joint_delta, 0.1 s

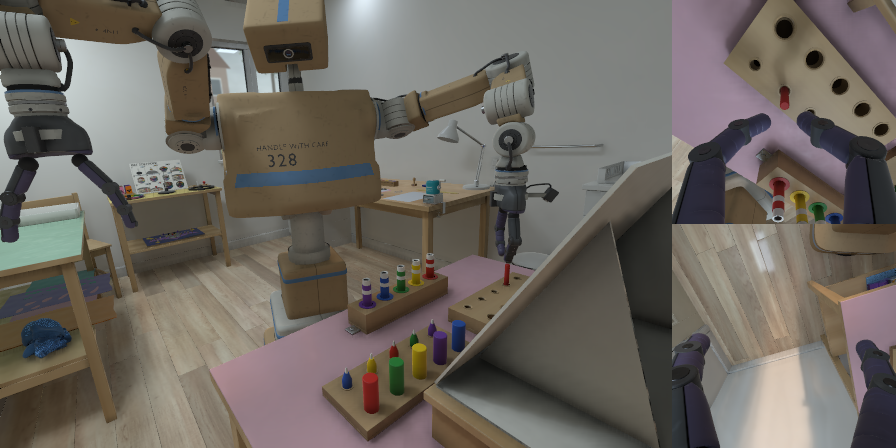R joints 127 -14 105 92 84 33 106, 398 -402 269, 0 0 -100, 0 100 0, 126, tips 0 -74 146, 0 74 147. L joints 115 46 -126 104 -68 11 -60, 388 358 105, -1 -1 -100, 91 -42 0, 22, tips 0 20 146, 0 -19 146. Torso joints 455. Base. Camera 940 -156 364, -94 25 -25, 27 96 -6

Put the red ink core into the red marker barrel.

R502500500499501502501500 L498505499491497496487501 T499 B500500500
